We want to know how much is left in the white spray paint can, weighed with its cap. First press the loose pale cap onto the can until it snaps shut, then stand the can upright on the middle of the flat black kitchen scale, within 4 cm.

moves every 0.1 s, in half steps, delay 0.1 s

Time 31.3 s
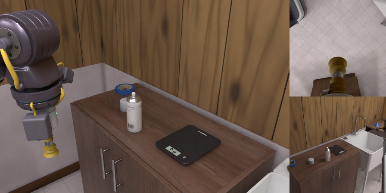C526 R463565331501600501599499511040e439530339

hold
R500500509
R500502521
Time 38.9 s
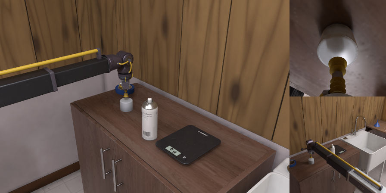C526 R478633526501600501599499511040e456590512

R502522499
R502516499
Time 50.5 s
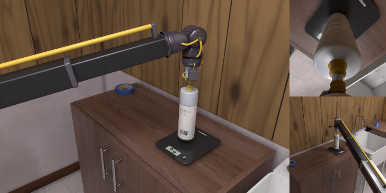C526 R543591451500600501599500511000e518551445

R507514496
R504514498
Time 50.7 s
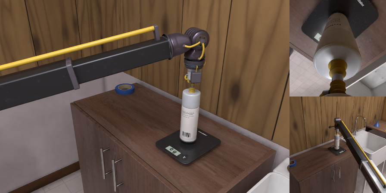C526 R545593450500600501599499512000e519553445

R500510500
R500508500
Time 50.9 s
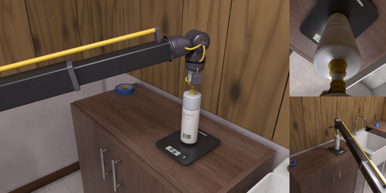C526 R545595450500600501599500512000e519554445

R498506501
R500504500
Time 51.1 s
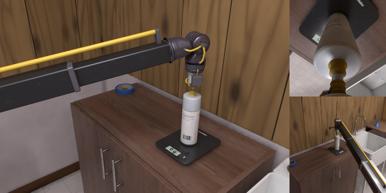C526 R545596450500600501599500512000e519555445

R500504500
R500504500
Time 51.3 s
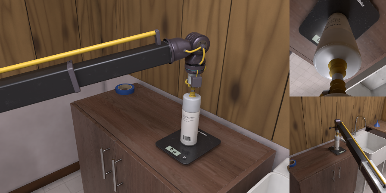C526 R545597450500600501599500511000e519556445

R500504500
hold
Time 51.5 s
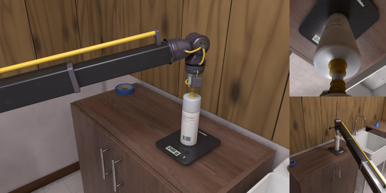C526 R545597450501600501599499511000e519556445

hold
R500506500500500500530
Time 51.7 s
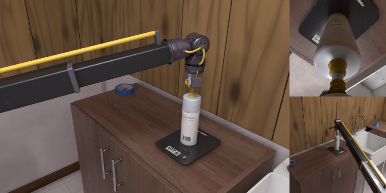C526 R545597450501600501599499511000e519556445

hold
hold
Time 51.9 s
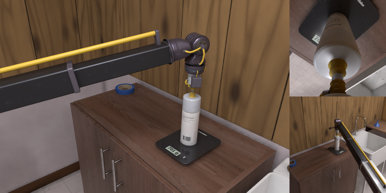C526 R545597450501600501599499511000e519556445

hold
hold
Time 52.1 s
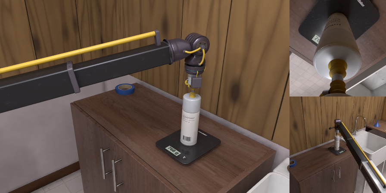C526 R545597450501600501599499511040e519556445

hold
hold
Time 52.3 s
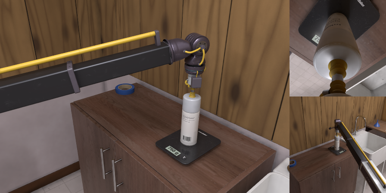C526 R545597450501600501599499511040e519556445

hold
hold
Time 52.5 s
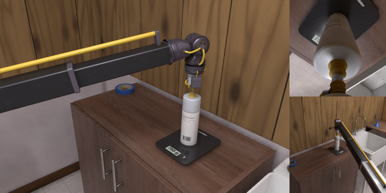C526 R545597450501600501599499511040e519556445

hold
R501502502
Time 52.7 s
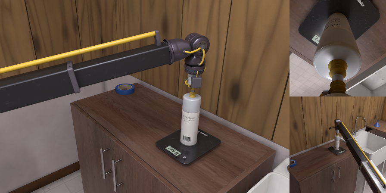C526 R545597450501600501599499511040e519556445

R500498500
R500490500
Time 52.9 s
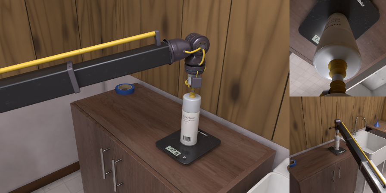C526 R545597450501600501599499511040e519556445

R500482500
R498472501
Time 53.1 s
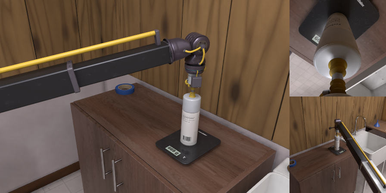C526 R545596450501600501599499511040e519554445

R498462501
R496450500
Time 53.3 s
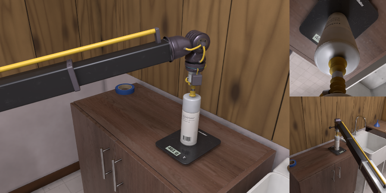C526 R545593450501600501599499511040e519551445

R494440497
R488430491
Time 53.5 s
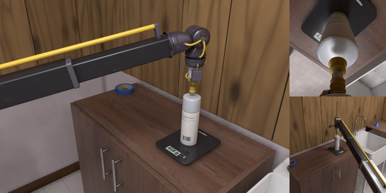C526 R544588450501600501599499511040e518547445

R478422485
R470422482
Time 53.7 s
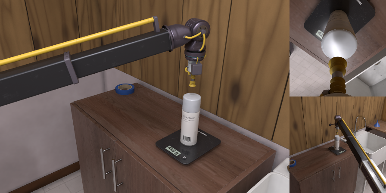C526 R543581449501600501599499511040e517540444

R464424481
R464432481
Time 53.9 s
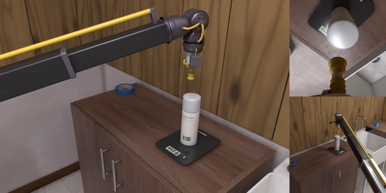C526 R540574447501600501599499511040e514534442

R468444483
R475458488
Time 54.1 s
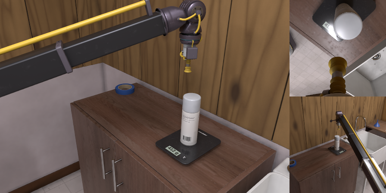C526 R537568445501600501599499511040e511528440

R483472493
R488482495
